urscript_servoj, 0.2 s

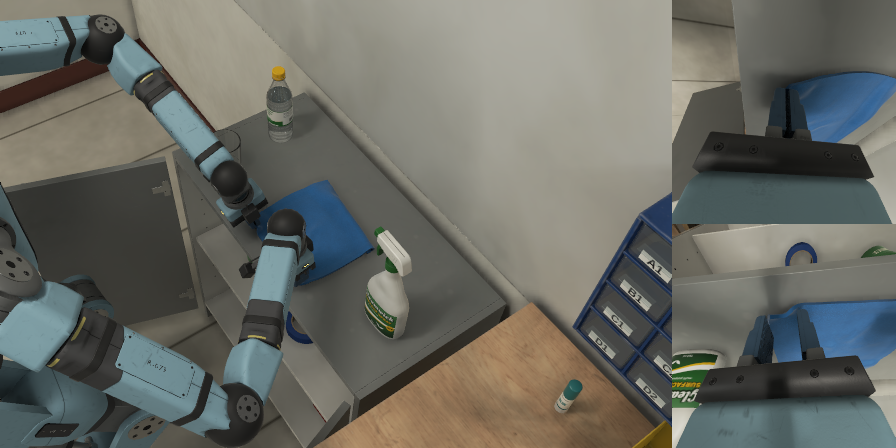R joints 40 37 -58 95 -132 86 -138, 580 -245 840, 9 0 -100, -9 100 -1, 32. L joints 73 4 -109 78 61 -66 -4, 580 -65 834, 25 0 -97, 97 0 25, 3. Torso joints 368. Camera 109 -990 2178, 37 48 -80, 82 -57 4
servoj([0.6923, 0.6497, -1.0141, 1.6615, -2.3019, 1.5027, -2.4136]) # right
rq_move(168) # right
servoj([1.2786, 0.0679, -1.8961, 1.3607, 1.0712, -1.1468, -0.0741]) # left
rq_move(247) # left
set_torso([0.368])

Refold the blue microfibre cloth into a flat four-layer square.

servoj([0.7007, 0.6596, -0.9865, 1.6927, -2.2823, 1.5430, -2.3267]) # right
servoj([1.2785, 0.0675, -1.8959, 1.3601, 1.0721, -1.1471, -0.0749]) # left
rq_move(243) # left
